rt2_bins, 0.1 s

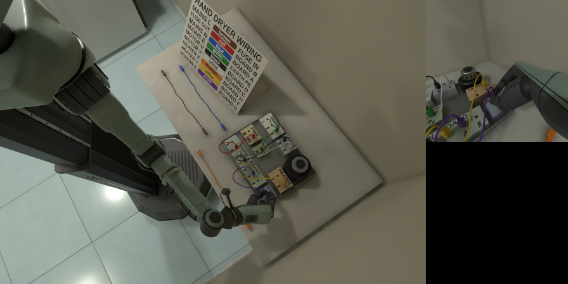R 542 -253 946, 40 55 -73, 89 -44 15, 0, tips 23 45 148, 22 69 150, 8 54 75, -14 52 68. Base. Camera 416 -348 2045, -5 28 -96, 99 -9 -8

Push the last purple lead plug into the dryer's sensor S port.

0 128 128 128 130 131 128 255 128 128 128 128 128 128 128 128 128 128 128 128 128 128 128
